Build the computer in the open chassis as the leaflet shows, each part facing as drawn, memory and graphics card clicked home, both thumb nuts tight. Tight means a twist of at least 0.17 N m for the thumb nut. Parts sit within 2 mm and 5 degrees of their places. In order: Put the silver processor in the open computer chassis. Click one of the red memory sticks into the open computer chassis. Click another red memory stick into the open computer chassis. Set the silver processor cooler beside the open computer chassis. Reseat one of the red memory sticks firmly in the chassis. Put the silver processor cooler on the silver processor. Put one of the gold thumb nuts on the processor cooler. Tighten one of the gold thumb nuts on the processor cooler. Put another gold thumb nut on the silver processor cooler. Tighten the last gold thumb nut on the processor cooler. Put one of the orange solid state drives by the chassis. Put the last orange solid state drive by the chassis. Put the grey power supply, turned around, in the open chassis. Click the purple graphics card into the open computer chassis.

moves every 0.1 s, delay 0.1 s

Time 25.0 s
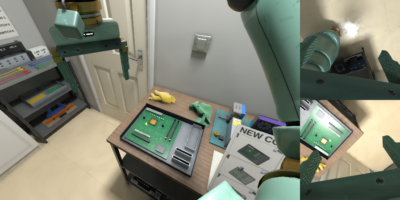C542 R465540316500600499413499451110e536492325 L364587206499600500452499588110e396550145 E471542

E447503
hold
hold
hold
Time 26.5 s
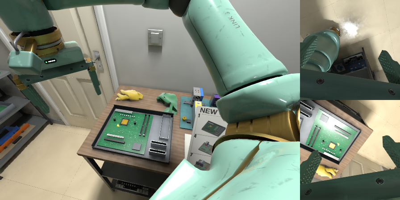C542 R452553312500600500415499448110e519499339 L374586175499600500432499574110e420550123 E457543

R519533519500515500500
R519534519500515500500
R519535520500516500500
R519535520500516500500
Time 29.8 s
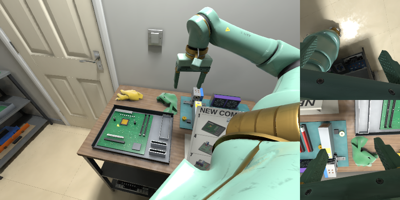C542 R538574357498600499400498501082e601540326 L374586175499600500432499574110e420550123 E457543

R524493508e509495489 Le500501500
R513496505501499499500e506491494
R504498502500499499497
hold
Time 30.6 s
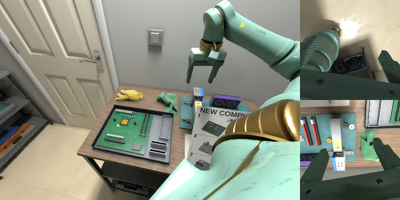C542 R549571360500600499400500500079e605539321 L374586175499600500432499574110e420551123 E457543

hold
R509501499e507495491 Le500501500
R520503498500499500496e514488481 Le500501500
R532505497e520478469
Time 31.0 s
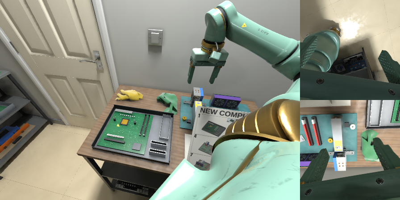C542 R552572360499600499400499500079e606539320 L374586175499600500432499574110e420551123 E457543

R539505496500498500494e521466462
R538504496500498500500e516460463
R532503496e508455468
R529503496500499500500e499445471
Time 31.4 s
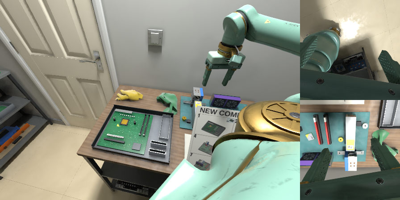C542 R566574359499600499400499497072e613526307 L374586175499600500432499574110e419551123 E457543

R525503496500499500496e485428476
R518502498501499499500e468417485
R508500501502500499500e469440495
Re484474499
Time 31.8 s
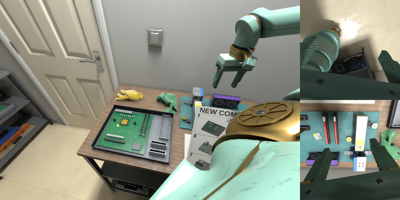C542 R575575357500600500400500496068e607498297 L374586175499600500432499574110e419551123 E457543

hold
hold
hold
hold
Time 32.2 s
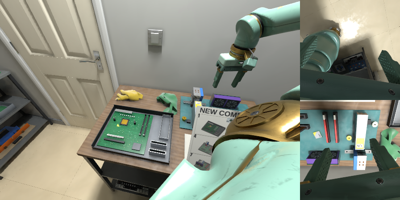C542 R575575358500600501400500496068e603492297 L374586175499600500432499574110e419551123 E457543

hold
hold
R503502501500504500492
R506504502500509500491
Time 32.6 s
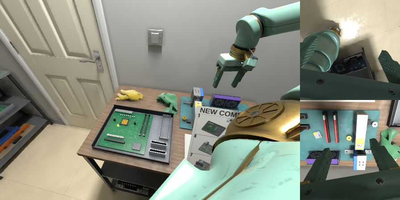C542 R576575358500600501400500498060e603492297 L374586175499600500432499574110e419551123 E457543

R509508503500513500500
R511510504500516500500
R512512505500519500500
R512512506500519500500
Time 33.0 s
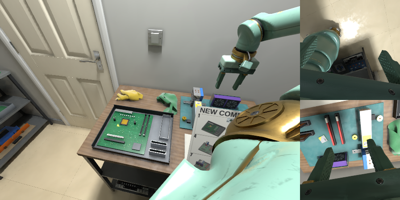C542 R579578359500600501401500517059e604493298 L374586175499600500432499574110e420551123 E457543

R512511505500519500497
R512510505500519500500
R512511505500519500500
R513511506500519500500
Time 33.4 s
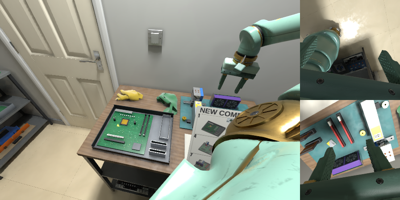C542 R584583362500600500410500543056e604495300 L374586175499600500432499574110e420551123 E457543

R513511506500519500500
R513510506500519500500
R512511505500519500497
R512511505500518500500
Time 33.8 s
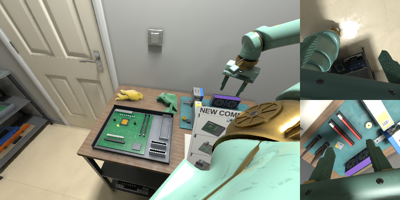C542 R589588364500600500425500567056e605497303 L374586175499600500432499574110e420551123 E457543

R512511505500518500500
R511510505501518500500
R511511505501519500500
R512511505500519500500
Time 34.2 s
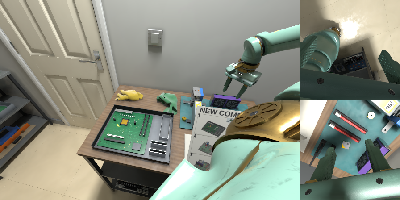C542 R594593367500600500446499584053e605500305 L374586175499600500432499574110e420551123 E457543

R512512505500519500500
R512512506500519500497
R511511506500518500500
R511511505500518500500
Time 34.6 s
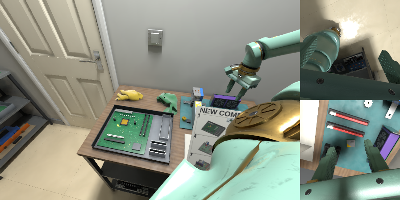C542 R599598369499600500471500596050e605503308 L374586175499600500432499574110e419551123 E457543

R509509504500515500500
R508507503500511499500
R505503502501506499500
hold
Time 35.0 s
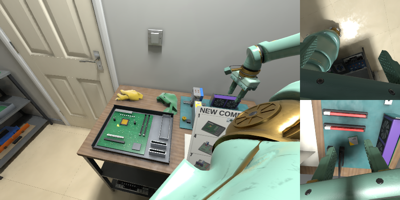C542 R602601371500600500491500600050e605506311 L374586175499600500432499574110e419551123 E457543

hold
hold
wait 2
R503505500
R508512501
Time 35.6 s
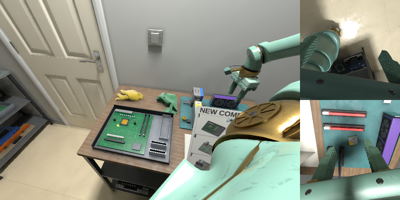C542 R602601371500600501491499600050e605506310 L374586175499600500432499574110e420551123 E457543

R514519501
R519523501
R520525501
R520525502500500500500
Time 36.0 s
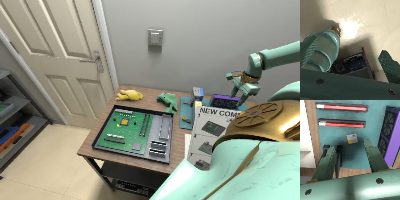C542 R609610372500600501491499600050e606511313 L374586175499600500432499574110e419551123 E457543

R519526501
R518526501
R516527500
R513528499
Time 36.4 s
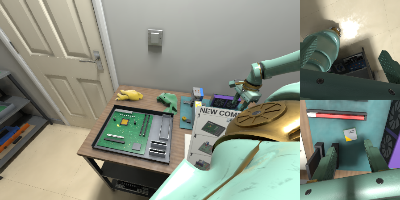C542 R616621372499600500491500600050e606519316 L374586175499600500432499574110e419551123 E457543

R508530499
R505530500
R502526500
R501519500
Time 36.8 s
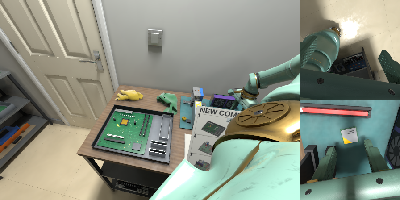C542 R619633372499600500491500600050e605528321 L374586175499600500432499574110e419551123 E457543

R500510500
hold
hold
hold
hold
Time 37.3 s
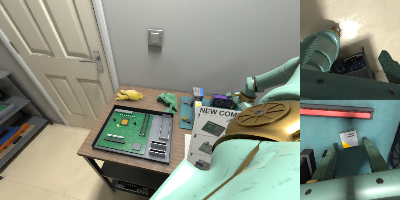C542 R619637372500600500491500600050e604531323 L374586175499600500432499574110e420551123 E457543

R500503499
R499507499
R499511500
R500514500
R499516499
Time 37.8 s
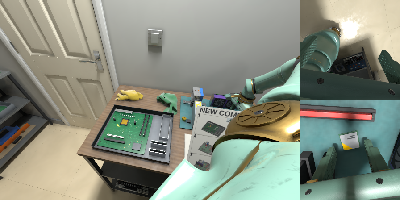C542 R619640372500600500491500600050e603533324 L374586175499600500432499574110e419551123 E457543

R499515499
R499512499
R498515500
hold
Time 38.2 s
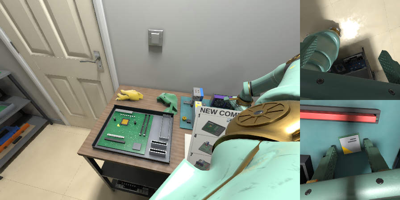C542 R620644372501600499491501600050e602537327 L374587175499600500432499574110e420551124 E457543

hold
R495514502
hold
R495512502
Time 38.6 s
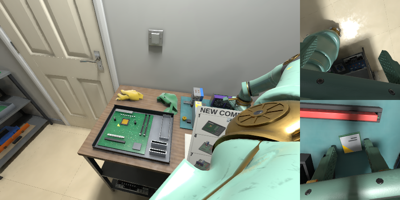C542 R621644372504600497492504600050e601538327 L374587175499600500432499574110e420551124 E457543

R495505503
R496496503
R496488502
R498481501
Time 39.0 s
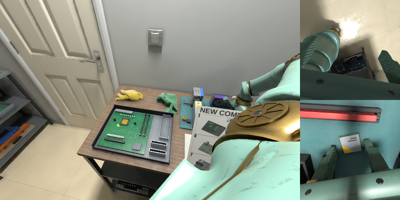C542 R620644371502600497491503600050e601536326 L374586175499600500432499574110e420551123 E457543

R499485500
R499494501
hold
R500500501
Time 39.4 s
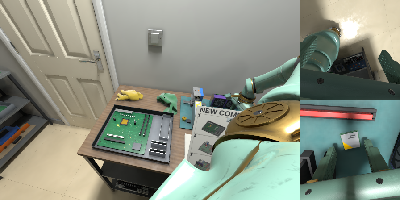C542 R619639372500600500491500600050e603532324 L374586175499600500432499574110e420551123 E457543

hold
R500499499500503500500
R500500499500517500500
R500500500500533500500e501500498
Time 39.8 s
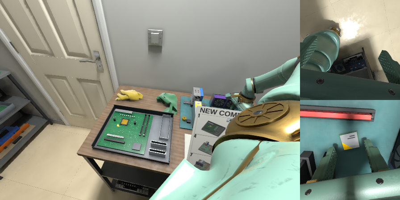C542 R619639372500600500492500600050e603532324 L374586175499600500432499574110e420551123 E457543

R500500500500542500500
R500500500500543500500
R500500499500543500500
R500500499500544500500
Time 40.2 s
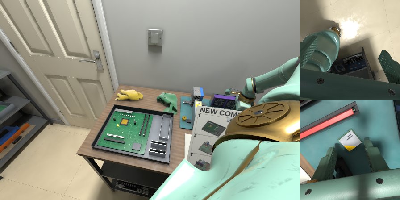C542 R619638372500600500545500590050e603532323 L374586175499600500432499574110e420551123 E457543

R500500500500543500500
R500499500500543500500
R500499500500543500500
R500499500500540500500
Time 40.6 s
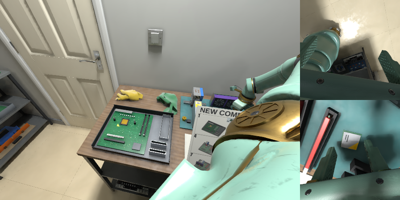C542 R620638372500600500589500546050e603531324 L374586175499600500432499574110e420551123 E457543

R500500500500526500500
R500500500500510500500
hold
hold
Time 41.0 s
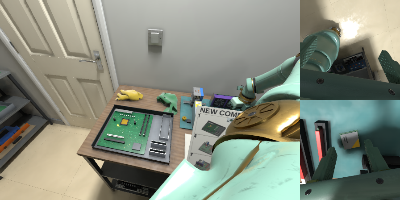C542 R620638372500600500600500509050e602531324 L374586175499600500432499574110e419551123 E457543

R500507500
R500513500
R500516499
R500514499
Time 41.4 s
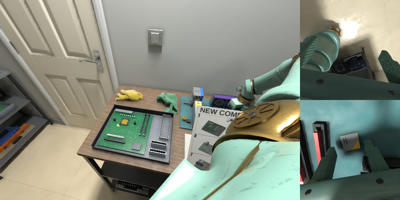C542 R620641372500600500600500509050e602533325 L374586175499600500432499574110e420551123 E457543

R500510499
R500503500
hold
hold
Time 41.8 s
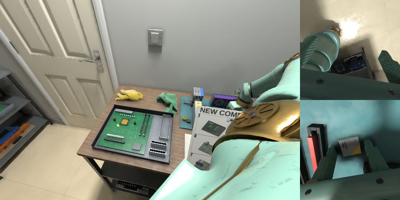C542 R620645372500600500600500509050e601536326 L374586175499600500432499574110e419551123 E457543

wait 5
R500504500
R500507500
R500506500
hold
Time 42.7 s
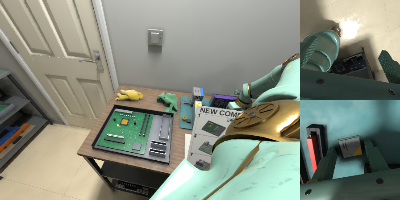C542 R620647372500600500600500509050e600537327 L374586175499600500432499574110e420551123 E457543

hold
hold
R501503501
hold
R501504501
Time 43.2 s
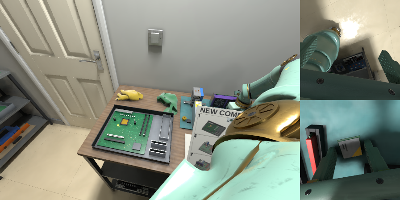C542 R620647373500600500600500509049e600538327 L374586175499600500432499574110e420551123 E457543

hold
hold
R501504501500500500494
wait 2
R501504500500499500494
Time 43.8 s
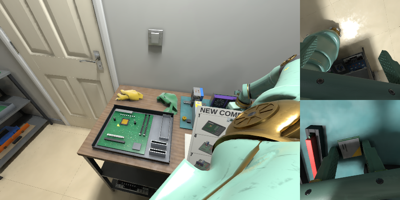C542 R620647373501600500600499508043e600538328 L374586175499600500432499574110e420551123 E457543

hold
R501500501500500500500
hold
hold
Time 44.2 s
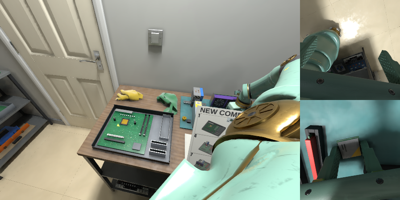C542 R620647373500600500600500508037e600538327 L374586175499600500432499574110e420551123 E457543

hold
hold
R500498500500500500494
R500495500
R500491500500500500494
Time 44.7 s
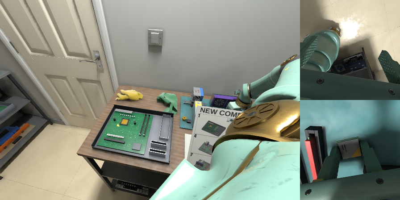C542 R620646373500600500600500508037e600538327 L374586175499600500432499574110e420551123 E457543

R500488499
R500487499
R500487500
R500489500
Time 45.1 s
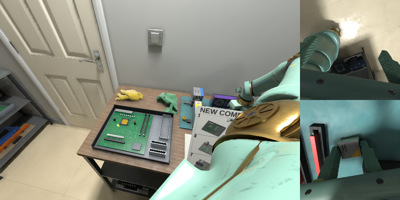C542 R620642372500600500600499508037e601534326 L374586175499600500432499574110e420551123 E457543

R500492500
hold
R500499500
hold
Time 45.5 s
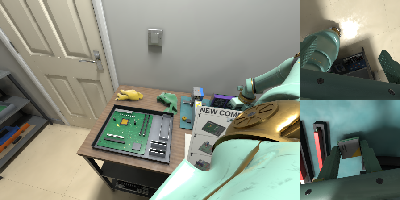C542 R620639373500600500600500508037e602531325 L374586175499600500432499574110e420551123 E457543

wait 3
R501499499
hold
hold
R500500500
hold
R500498500
R500490500
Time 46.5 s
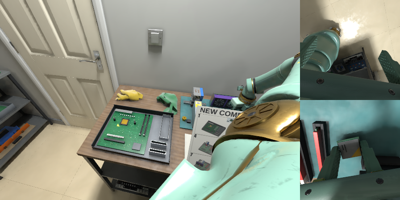C542 R621639372500600500600500508037e602531325 L374586175499600500432499574110e420551123 E457543

R500479500500501500500
R500466499500502500500
R499458499500503500500
R494455501500505500500
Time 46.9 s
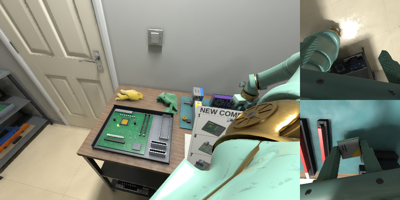C542 R621631372501600500600499507037e603525322 L374586175499600500432499574110e419551123 E457543

R486457503499507501500
R474466505499510501500
R463477507500513500500
R455488508500515500500e493488503
